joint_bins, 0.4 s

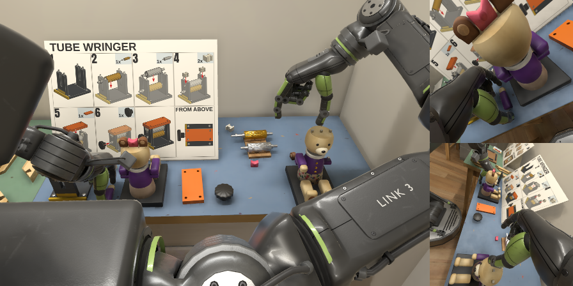R joints 131 69 -119 76 139 -94 -59, 417 -395 193, -17 6 -98, 31 95 1, 45, tips 15 6 125, 15 88 125, 6 44 74, -10 40 66, -21 39 59. L joints 106 18 -111 128 57 -82 116, 386 17 17, 0 0 -100, -100 0 0, 43, tips 15 -7 125, 15 -86 126, 6 -43 74, -10 -40 66, -21 -39 59. Torso joints 284. Camera -109 -205 546, 78 -3 -62, -4 -100 0

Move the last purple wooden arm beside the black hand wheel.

128 128 128 128 128 128 128 119 128 128 128 128 128 128 128 128 128 128 128 128 128 128 128 128 128 128 128 128 128 128 69 128 119 128 128 137 128 128 128 128 128 128 128 128 128 128 128
